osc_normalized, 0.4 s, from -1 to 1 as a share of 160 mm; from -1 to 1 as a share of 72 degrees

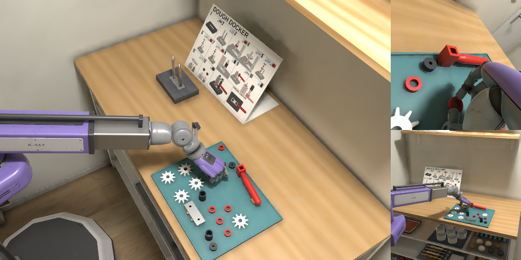R 588 -478 24, 0 0 -100, 38 -93 0, 1, tips 18 31 104, 18 63 105, 7 32 73, -8 29 66, -17 31 59. Base. Camera 29 -940 1172, 45 44 -78, 70 -71 0

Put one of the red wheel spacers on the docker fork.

[0.002, -0.002, 0.020, 0.000, 0.000, 0.000, 1.00, 0.000, 0.000, 0.000, 0.000, 0.000, 0.000, 0.000, 0.000, 0.000, 0.000, 0.000, 0.000, 0.000, 0.000, 0.000, 0.000, 0.000, 0.000]
